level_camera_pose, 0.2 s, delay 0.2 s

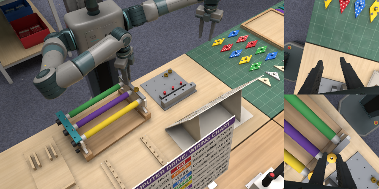R -124 874 842, 0 100 0, 28 0 96, 23. L 303 843 1122, 0 100 0, 86 0 -51, 45. Base. Camera 1902, -4 76 65, 100 6 0
R469718460500600500528500596023 L576711531500600500586500449045 B500500500

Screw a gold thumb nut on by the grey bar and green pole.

R469719460500600500596500530000 L576711530500600500586500449045
